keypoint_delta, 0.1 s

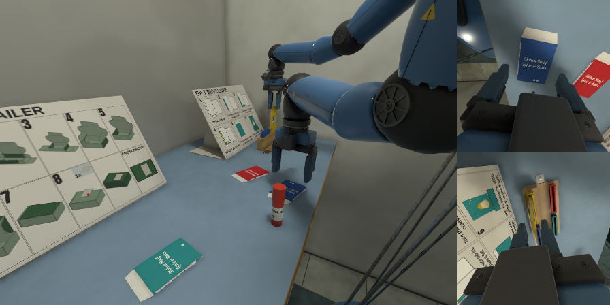R 210 145 987, 0 100 0, 86 0 -51, 26. L 171 260 527, 0 100 0, -73 -1 68, 85. Base. Camera 321, -1 35 94, 100 2 0

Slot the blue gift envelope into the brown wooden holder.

R501478500 L500500500 B500500500
